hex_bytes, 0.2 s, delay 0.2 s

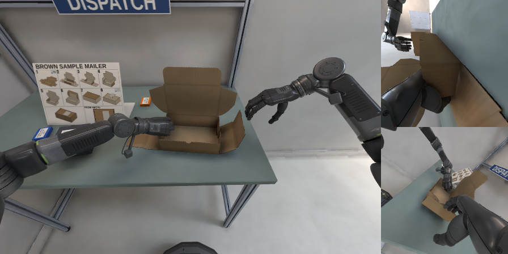R 261 366 418, -20 98 1, -98 -20 7, 72, tips 15 5 124, 21 92 125, 4 93 125, -13 94 122, -28 95 107. L -108 487 481, 13 67 73, -99 2 15, 0, tips 16 -34 123, 21 -46 124, 5 -47 123, -12 -47 121, -28 -49 109. Base. Head -1 42. Camera 507, 0 70 72, 100 0 0

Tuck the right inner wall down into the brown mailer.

7F07F19857BD7F67F4A028018408018067A180280079B80180079A8008017A78077FF7FC801800800800FF6800800800800800800800800800800800800800800800800800800800800
